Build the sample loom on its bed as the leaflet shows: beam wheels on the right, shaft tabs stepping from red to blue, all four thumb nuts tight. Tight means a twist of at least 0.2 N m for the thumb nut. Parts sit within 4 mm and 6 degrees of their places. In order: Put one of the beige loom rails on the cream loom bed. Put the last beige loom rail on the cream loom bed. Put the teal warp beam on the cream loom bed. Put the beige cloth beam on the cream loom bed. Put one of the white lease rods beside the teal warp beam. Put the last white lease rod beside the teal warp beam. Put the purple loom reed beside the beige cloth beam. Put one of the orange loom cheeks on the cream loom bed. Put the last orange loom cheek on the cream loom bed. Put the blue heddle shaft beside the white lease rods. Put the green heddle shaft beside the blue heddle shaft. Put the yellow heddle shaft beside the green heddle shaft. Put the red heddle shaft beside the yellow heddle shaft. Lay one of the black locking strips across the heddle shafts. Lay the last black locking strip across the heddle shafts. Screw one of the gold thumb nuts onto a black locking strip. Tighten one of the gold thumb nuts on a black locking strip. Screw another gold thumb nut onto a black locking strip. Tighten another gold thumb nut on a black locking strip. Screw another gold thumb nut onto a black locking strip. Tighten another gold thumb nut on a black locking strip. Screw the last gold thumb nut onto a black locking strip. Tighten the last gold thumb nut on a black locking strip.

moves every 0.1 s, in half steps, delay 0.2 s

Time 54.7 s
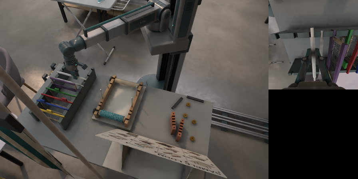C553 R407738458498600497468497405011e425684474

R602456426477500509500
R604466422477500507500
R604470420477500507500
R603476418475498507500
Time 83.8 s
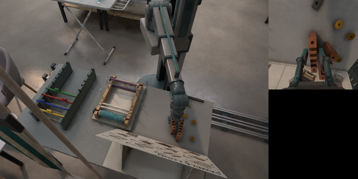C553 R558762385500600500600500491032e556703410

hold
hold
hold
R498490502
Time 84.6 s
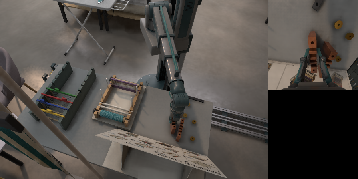C553 R557759385500600500600500491017e556701410

R419420546500508500500
R409424553500510500500
R406428557500510502500
R404430559500512502500
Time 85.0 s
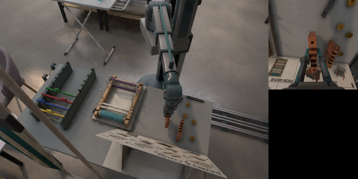C553 R546746391500600500599500487017e548691415

R404432561500512502500
R406432561500512500500
R408430559500512500500
R410430559500512500500
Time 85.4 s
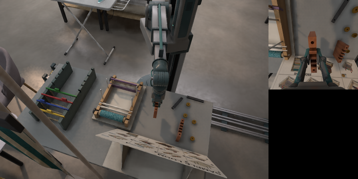C553 R529734402500600499598500480017e534680425

R410428559500512502500
R410432559500512502500
R412434556502510502500
R421450547502508500500
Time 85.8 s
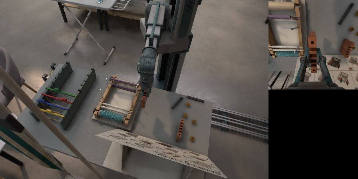C553 R514722412500600499596500473017e520670435

R438474537502506500500
R458494523
R479504512500502502500
R493508505
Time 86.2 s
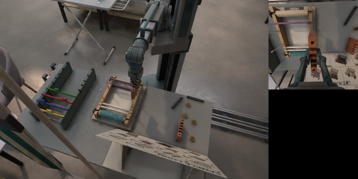C553 R501714419500600500595500468017e509662442

R500508500
R500506500
hold
hold
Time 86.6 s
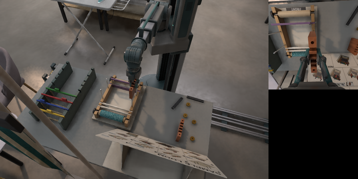C553 R499715420499600500595501468017e507663444

hold
R502500500
R502504502500500498500
R504508502
R502510504500502498500
R502510504
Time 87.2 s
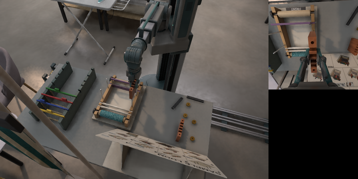C553 R499716420500600500595500468017e507664444

R502510502
R500512500
R500512500
R500512500
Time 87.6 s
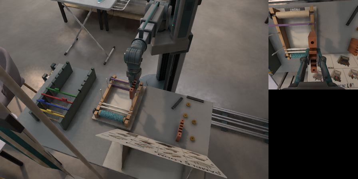C553 R500718421500600500594499467017e507665444

R500512502
R500512502
R500512502
R500512500
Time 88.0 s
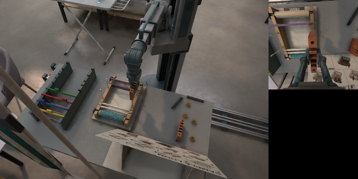C553 R500720421500600500594500467017e507667444

R500512500
R500512500
hold
R500500500
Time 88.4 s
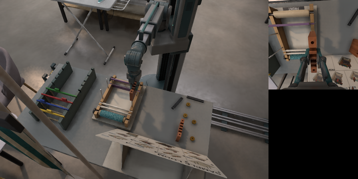C553 R500722421500600499594499467017e507669445

hold
hold
hold
hold
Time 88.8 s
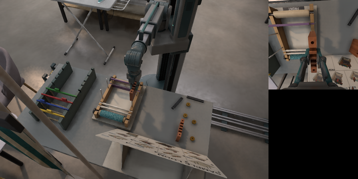C553 R500722421500600500594499467017e507669445

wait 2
R498500498
R498502496
R500502496
R504502498
R504500504
R505502506
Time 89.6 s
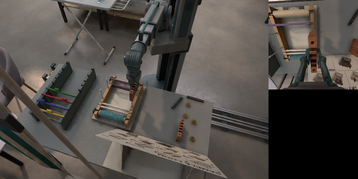C553 R499722421501600500594499467017e507669444

R501502506
R498504504
R496502502
R496502500
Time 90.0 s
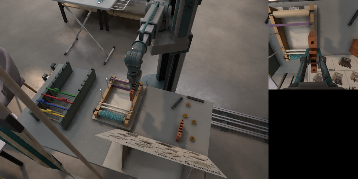C553 R500722421500600499595500467017e507669445

R498500496
R500502496
hold
R502502502
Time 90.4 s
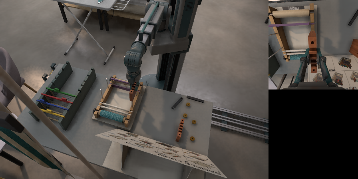C553 R499723421501600500594499467017e507670445

hold
hold
hold
R500502500
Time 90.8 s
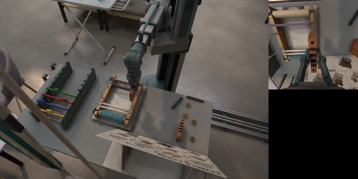C553 R499723421500600500594500467017e507670444

R500516500
R500534500
R502560500
R502576500
R502578500
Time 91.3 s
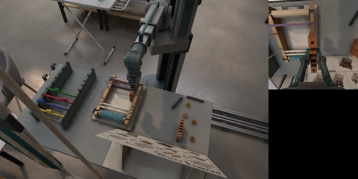C553 R499725421500600500594499467017e507672445

R500570502
R500556502
R500540502
R500524502
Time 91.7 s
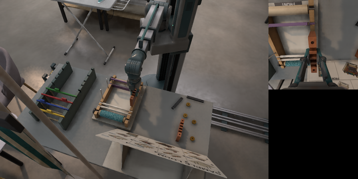C553 R500738421500600500594500467017e507683445

hold
hold
hold
R500500500
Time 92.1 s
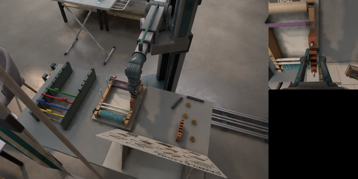C553 R500743421500600499594499467017e507687445

hold
hold
hold
R500500500500500500516
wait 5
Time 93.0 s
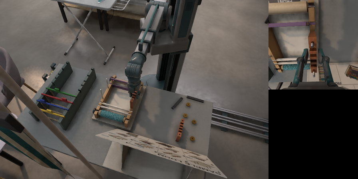C553 R500743421500600499594499467034e507687445

R500494500
R498480500
R500456500
R502430500
R513410490
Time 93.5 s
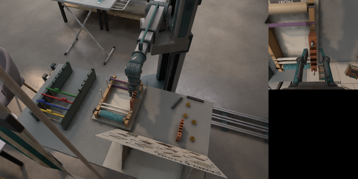C553 R499741421500600500594499467034e507686445

R535406474
R561416457
R586442440
R599468430
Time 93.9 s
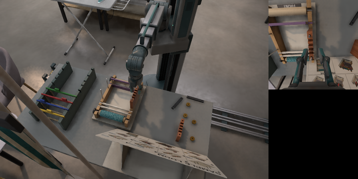C553 R503727419500600499594499467033e509675443

R604494424
R604508422
R604518424
R604526426
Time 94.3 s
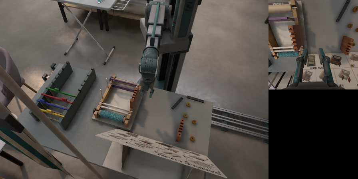C553 R519721407500600500594500467033e522668433

R600534428
R598540428
R595546431
R595552433
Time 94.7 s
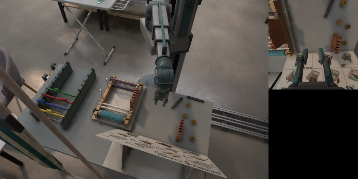C553 R537726394500600500594500467033e537671420

R595556435
R591560437500502500500
R586562440
R574562447
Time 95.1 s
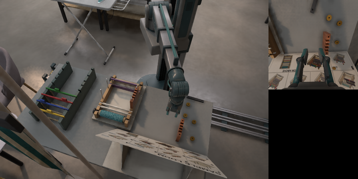C553 R554735383500600500594500467033e551679409

R554558462
R533548476
R515530488
R506514495
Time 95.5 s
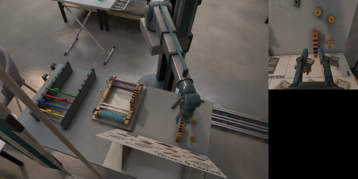C553 R566746374500600500594500466033e563688399

hold
hold
hold
R500518502
R500534502500498500500
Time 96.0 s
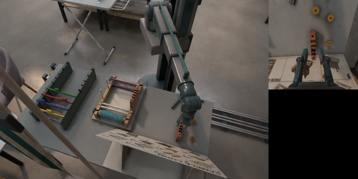C553 R567748373500600500594500466033e565691398

R500554502
R500560502
R500556500
R500544500
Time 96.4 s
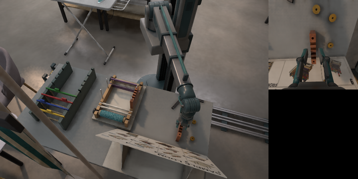C553 R567755374500600500594500467033e565695398

R500526498
hold
hold
hold
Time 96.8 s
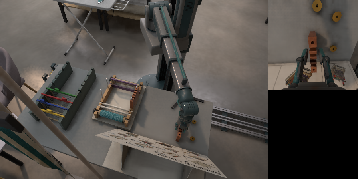C553 R567762374500600500594500467034e565703398

R500500500500500500466
hold
hold
hold
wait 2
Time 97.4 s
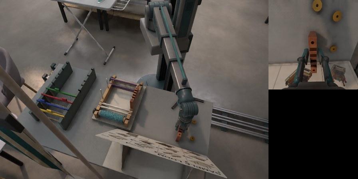C553 R567762374500600500594500467024e565703398

R500498502
R498482502
R494460505
R483432510
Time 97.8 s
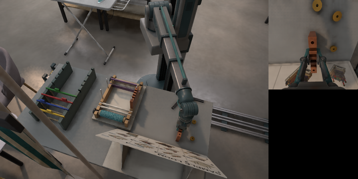C553 R567762374500600500594500467017e565703398

R470412518
R449398530
R432398540
R415406548
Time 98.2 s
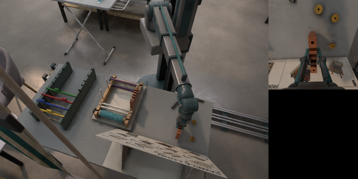C553 R565752375500600500594500467017e562695400

R405416553
R396428556
R394436560500500502500
R392444563
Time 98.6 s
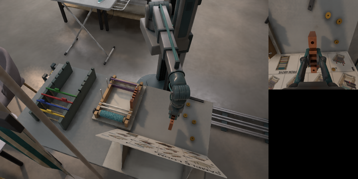C553 R551736382500600500594500467017e551680407

R391452565
R387456565
R384458564
R381462564
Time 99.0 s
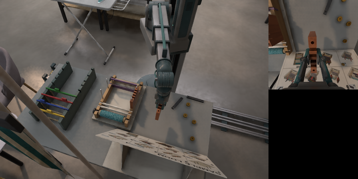C553 R533725393500600499594500467017e535671418

R379466566
R379474568
R379478568
R381482568
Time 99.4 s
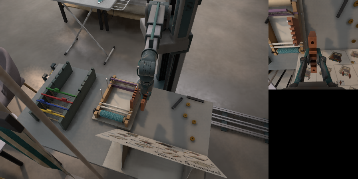C553 R512719404500600499594500467017e517666428

R383484566
R383488564
R380490562
R380494562
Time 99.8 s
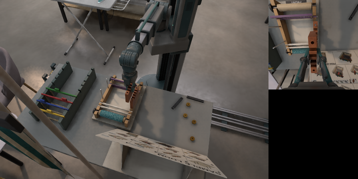C553 R491715416500600499594500467017e500663439

R383498564
R384502564
R390504559
R409504549
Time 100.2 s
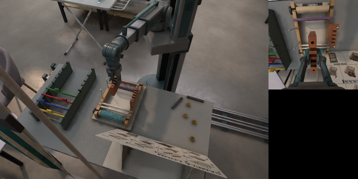C553 R471714426500600499594500467017e482662448

R430504538
R461504525
R481504512
R496506502500498500500
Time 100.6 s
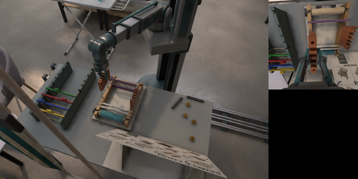C553 R454715435500600499594500467017e468663455

R500506500
hold
hold
hold
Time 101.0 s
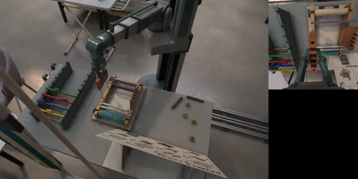C553 R452716437500600500595500468017e466664457

hold
R502504500
R502508502
R504510504
R502510504
R502512504
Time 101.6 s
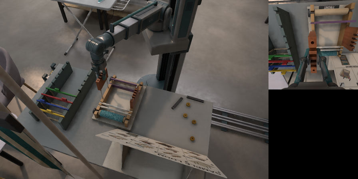C553 R452717437500600500595500468017e467664457

R500512502
R500512500
R500512500
R500514500502500500500
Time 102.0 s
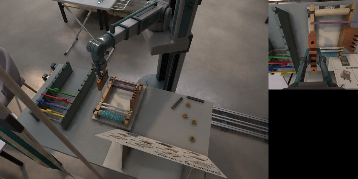C553 R452719437500600499595500468017e467666457

R500514500
R500512500
R500512500
R500512500
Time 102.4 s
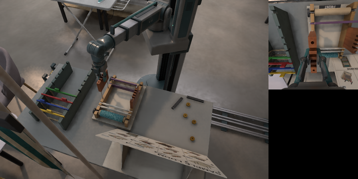C553 R452721437500600500595500468017e467668457

R500510500
R500510500
R500500500
hold
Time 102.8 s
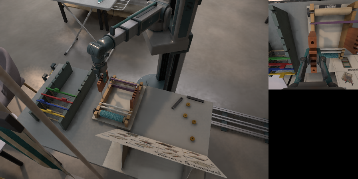C553 R452722437500600500595500468017e467669457

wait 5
R498502500
R496502498
R498502496
R502502496
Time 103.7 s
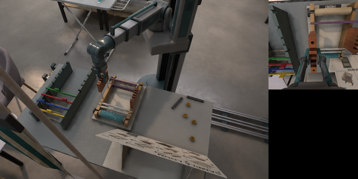C553 R452722437500600500595500468017e467669457

R506500499
R506500503
R503502506
R501502506
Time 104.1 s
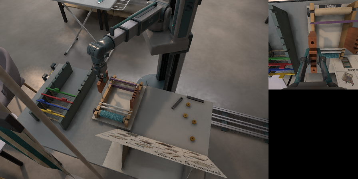C553 R452722437500600500595500468017e467669456

R497504506
R496502504
R496502500
R498500498
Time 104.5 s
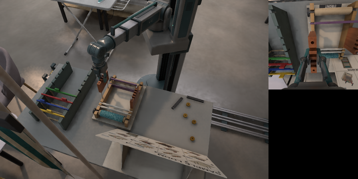C553 R452723437499600499595500468017e467669457

R500502498
R502502500
hold
hold
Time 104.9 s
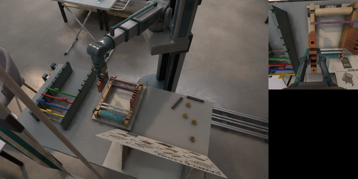C553 R452723437500600500595500468017e467670457

R500514500
R500532500
R500558500
R500574500
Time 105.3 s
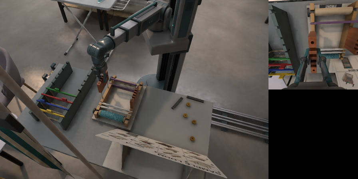C553 R452724437500600500595500468017e467670457

R500578500
R500572500
R500556502
R500542502
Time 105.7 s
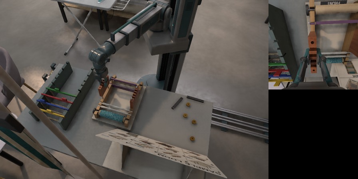C553 R452735437500600500595500468017e467680457

hold
R502510502
hold
hold
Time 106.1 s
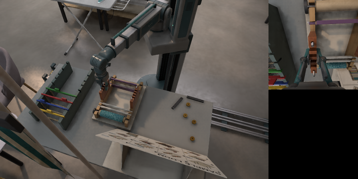C553 R452743437500600500595500468017e467687457

hold
R500500500
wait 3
R500500500500500500515
R500500500500500500510
hold
hold
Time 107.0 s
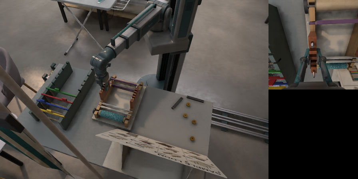C553 R452744437500600500595500468017e467687457

hold
hold
R500492500
R502476500
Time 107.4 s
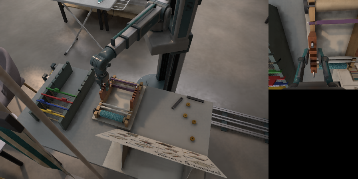C553 R452744437500600500595500468027e467687457

R502454500
R500426500500498500500
R492410499500492500500
R479414496500476500500
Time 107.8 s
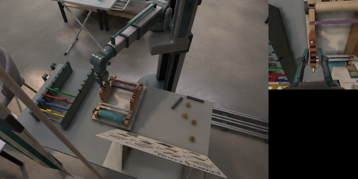C553 R452739437500600500595500468028e467684457

R465428492500462500500
R448446488500452500500
R434462485500448500500
R419474481500446500500
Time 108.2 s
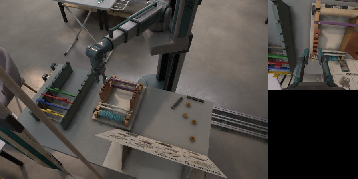C553 R448725436500600500598500483027e465672456

R405486477500446500500
R392496472500446500500
R384506469500446500500
R382514469500446500500
